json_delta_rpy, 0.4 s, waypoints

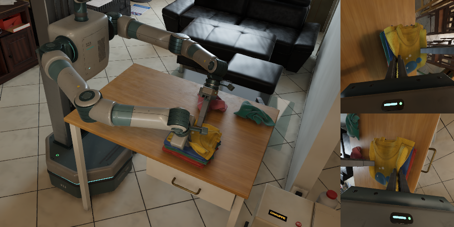R 783 -262 854, 0 53 -85, 2 -85 -53, 8. L 781 -121 852, 2 -53 -85, 1 -85 53, 5. Base. Camera 1074 -1150 1728, -31 72 -62, 89 45 7

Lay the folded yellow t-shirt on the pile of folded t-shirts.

{"right": {"position": {"x": -2.5, "y": -1.7, "z": -1.1}, "rotation": {"roll": 1.6, "pitch": 0.4, "yaw": -0.2}, "grip": 0.05}, "left": {"position": {"x": -1.6, "y": 1.3, "z": -1.6}, "rotation": {"roll": -1.6, "pitch": 0.3, "yaw": -0.1}}, "base": {"forward": 0.1, "left": 0.0, "turn_left": 0.0}}
